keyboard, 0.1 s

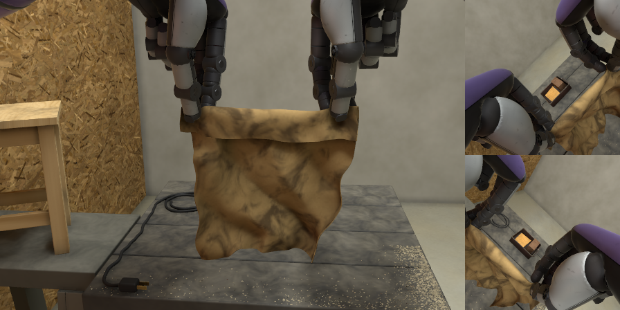R 155 143 743, 0 100 0, -5 1 100, 0, tips 30 70 215, 41 95 217, 10 87 219, -18 75 98, -39 74 89. L -58 143 773, 0 100 0, -37 0 -93, 0, tips 26 -65 217, 41 -86 219, 11 -86 218, -18 -75 98, -39 -74 89. Camera 438, -1 28 96, 100 3 0

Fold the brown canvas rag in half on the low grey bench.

R> d2 f7 w14 L> d3 f8 w13
